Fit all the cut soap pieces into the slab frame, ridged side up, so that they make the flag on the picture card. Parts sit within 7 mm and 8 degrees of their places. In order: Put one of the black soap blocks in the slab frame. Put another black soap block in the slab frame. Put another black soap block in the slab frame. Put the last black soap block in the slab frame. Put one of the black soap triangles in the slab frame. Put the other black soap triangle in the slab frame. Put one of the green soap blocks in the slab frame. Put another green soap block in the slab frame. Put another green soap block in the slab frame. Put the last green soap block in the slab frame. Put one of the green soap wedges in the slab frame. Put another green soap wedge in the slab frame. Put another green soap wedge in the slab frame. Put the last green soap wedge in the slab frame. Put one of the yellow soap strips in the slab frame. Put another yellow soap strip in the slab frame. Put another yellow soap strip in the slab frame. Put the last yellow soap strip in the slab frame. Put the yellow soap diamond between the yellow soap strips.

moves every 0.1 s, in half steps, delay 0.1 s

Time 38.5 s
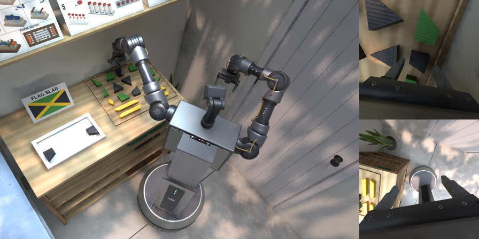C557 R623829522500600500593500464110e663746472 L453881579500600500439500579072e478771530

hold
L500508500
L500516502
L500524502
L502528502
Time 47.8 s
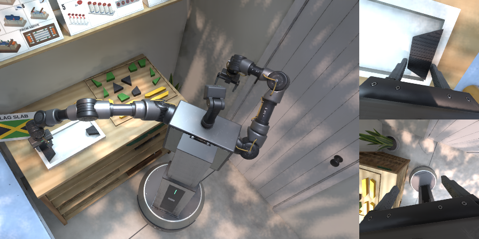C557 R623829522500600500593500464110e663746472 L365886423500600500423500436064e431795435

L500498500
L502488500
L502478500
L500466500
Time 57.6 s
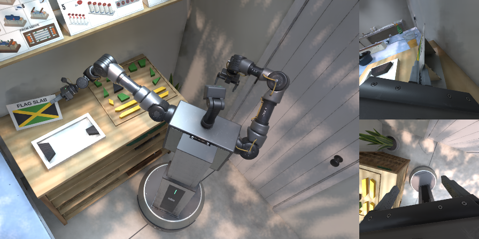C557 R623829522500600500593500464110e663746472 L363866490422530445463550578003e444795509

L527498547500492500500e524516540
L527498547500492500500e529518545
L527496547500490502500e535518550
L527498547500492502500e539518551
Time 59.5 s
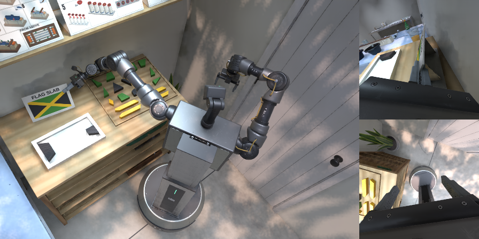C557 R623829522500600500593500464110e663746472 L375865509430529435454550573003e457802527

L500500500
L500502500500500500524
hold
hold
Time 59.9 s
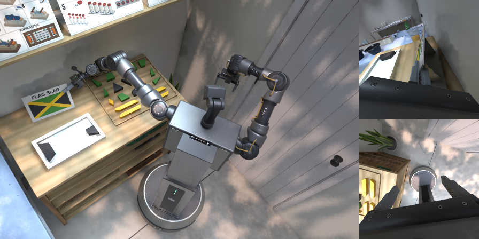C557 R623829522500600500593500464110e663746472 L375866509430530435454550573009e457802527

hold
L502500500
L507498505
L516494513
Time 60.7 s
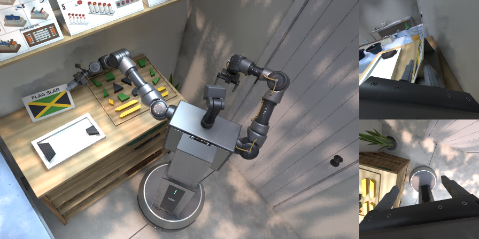C557 R623828522500600500593500464110e663745472 L381863515429529436454550573027e463800532

L530488525
L522490518
L511494510
hold
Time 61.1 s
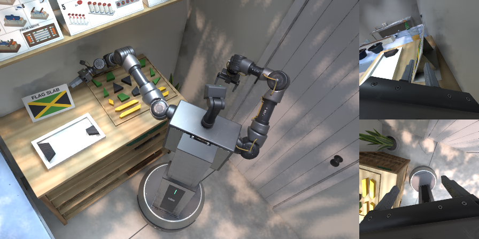C557 R623829522500600500593500464110e663746472 L386861519430529435454550573027e466798534

hold
hold
L510498500500500500505
L524494502500500500506e517484507
L538492506501504496500
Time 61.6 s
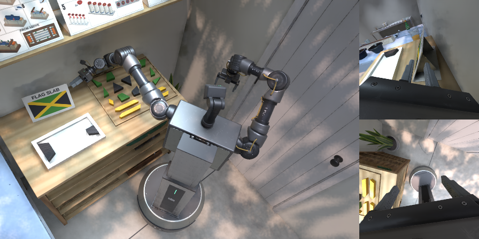C557 R622829522500600500593500464110e663746472 L386861519430529435453550573027e467798534

L551492508501506492507
L565492510503512484500
L575494514504518474506
L581494515505522470500
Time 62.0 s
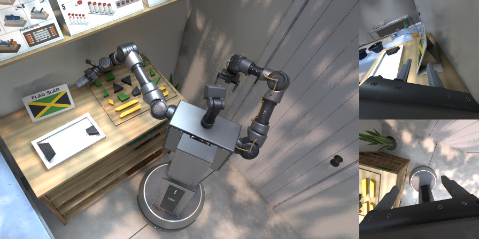C557 R623829522500600500593500464110e663746472 L398860521428536441463552577045e471784532

L585496515505522470507
L587500516505522470500e515428468
L584502517503522470506
L586504518503522468500
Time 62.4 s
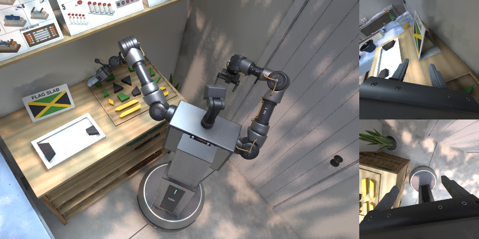C557 R623829522500600500593500464110e663746472 L415859524429553454487555583058e474769526

L586504518505522468507
L584506517505522468500
L582508517505522470506
L584512519505522470500
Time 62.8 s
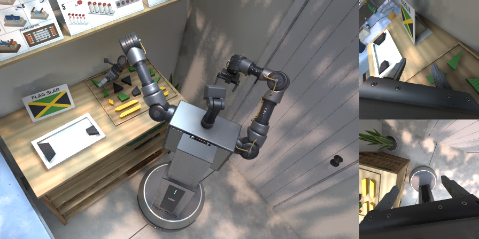C557 R623829522500600500593500464110e663746472 L432860527435568467512553584071e474760519

L584512521503522470500e483482469
L578514518503522470500e467494466
L576516518505522468500
L572518518505522468500
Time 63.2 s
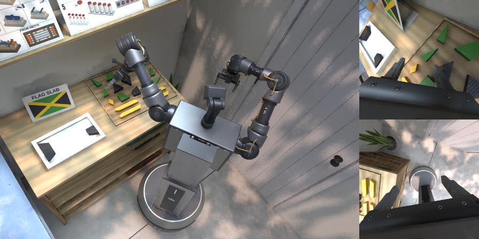C557 R623829522500600500593500464110e663746472 L449863531446581478536545581072e469757512

L572518518505522468500
L570520515505522470500
L566522517505524470500
L562524516505524470500
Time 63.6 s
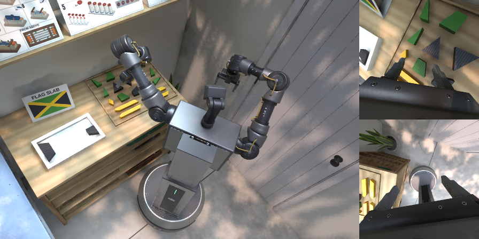C557 R623829522500600500593500464110e663746472 L464867535462592489557533575072e464758508

L559524513505522470500
L555526513503522470500
L553528512505522468500
L547530511505522468500
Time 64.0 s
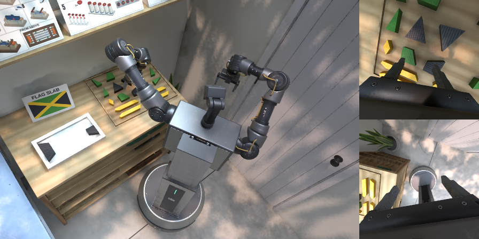C557 R623829522500600500593500464110e663746472 L476872537481598496574518565072e457764505

L541532511505522470500
L533530509503516478500
L523526506502510486500
L516520503
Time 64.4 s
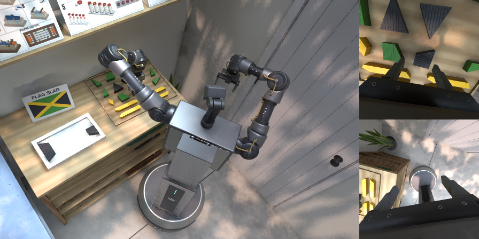C557 R622829522500600500593500464110e663746472 L483877539497600500583502555072e451771504

L510514502
hold
L502502500
hold
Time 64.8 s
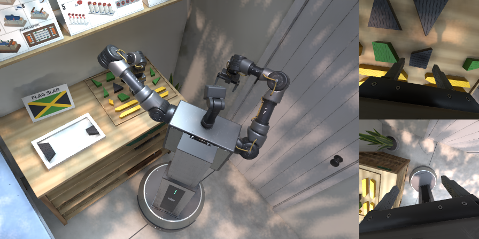C557 R623829522500600500593500464110e663746472 L485881540500600500584500554072e450773505

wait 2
L502508500
L502516500
L500524500
L500528500
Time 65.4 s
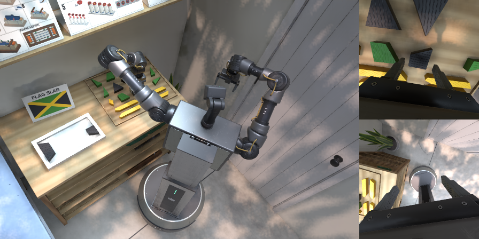C557 R623829522500600500593500464110e663746472 L485882540500600500584500554072e450775506

L500524500
L500516500
L500510500
hold
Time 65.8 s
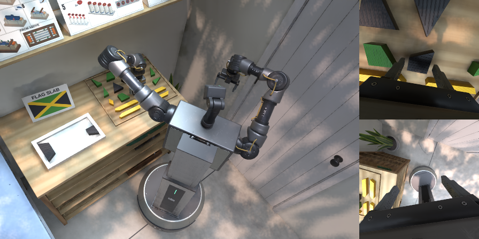C557 R623829522500600500593500464110e663746472 L485887540500600500584500554072e450778508

hold
hold
L502500500500502500496
hold
L500500500500500500500
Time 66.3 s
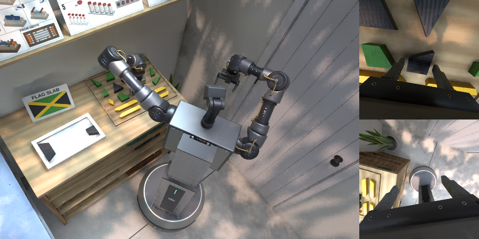C557 R623829522500600500593500464110e663746472 L485888540500600500585500553072e450778509

L500500500500500500496
hold
L500500500500500500496
hold
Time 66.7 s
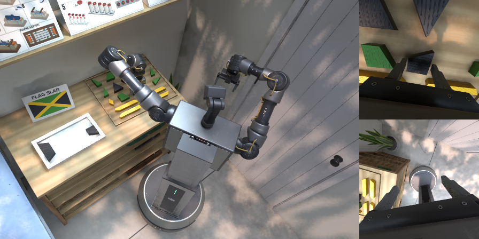C557 R623829522500600500593500464110e663746472 L485888540500600500585500553059e450779509

L500498498500500500496
hold
L500500500500500500496
hold
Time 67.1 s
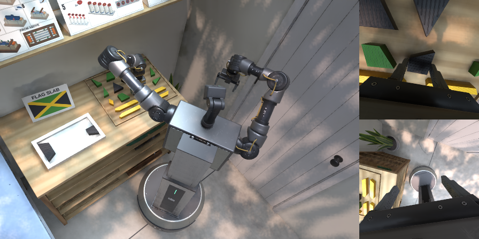C557 R623829522500600500593500464110e663746472 L485888540500600500585500553054e450778509

L500500500500500500496
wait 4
L500502500
hold
hold
L500490500
L500476500
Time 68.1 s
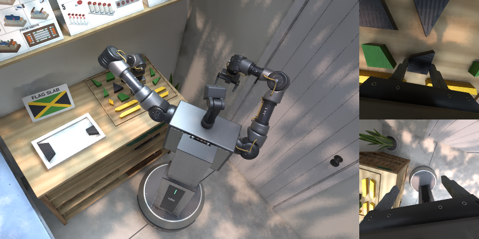C557 R623829522500600500593500464110e663746472 L485888540500600500585500553054e450779509

L502458500
L500446498
L486444498
L470454497500498500500
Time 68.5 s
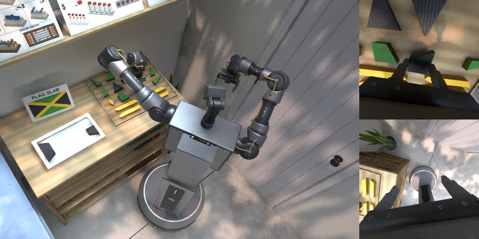C557 R623829522500600500593500464110e663746472 L485879540500600500585500553054e450774505

L450472496
L432488493500498500500e481492454
L413496484500496500500
L399498476
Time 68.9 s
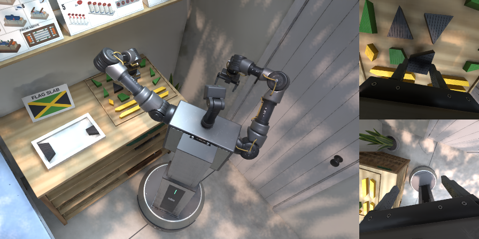C557 R623829522500600500593500464110e663746472 L474874539501600500584500554054e447770496

L396498465500496502500
L397498457500496502500
L403498450500496502500
L406498441500496502500
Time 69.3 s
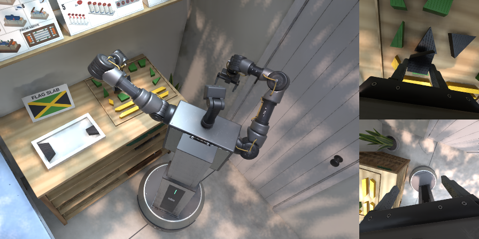C557 R623829522500600500593500464110e663746472 L453874532500600500582500557054e442769483

L411498433500496502500
L417498424500496500500
L426498417500496500500
L433498410500496500500
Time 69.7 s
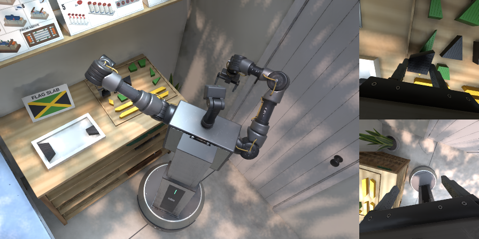C557 R623829522500600500593500464110e663746472 L433874516500600500581499559054e441765467

L440498405500496502500
L449500403500496502500
L457500400500496500500
L464500397500496500500
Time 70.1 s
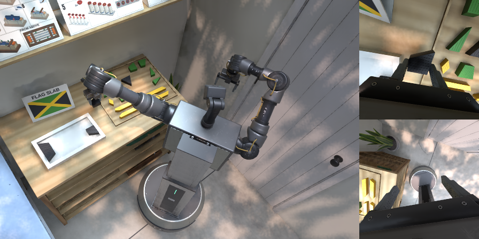C557 R623829522500600500593500464110e663746472 L422874496500600501579500561054e443762453

L471502392498496500500
L479506391498496500500
L487510403500496500500
L490512420
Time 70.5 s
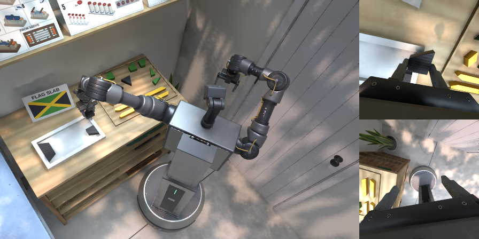C557 R623829522500600500593500464110e663746472 L417876475500600501577499564054e445761439

L496512439
L499508457498498502500
L499504478
hold
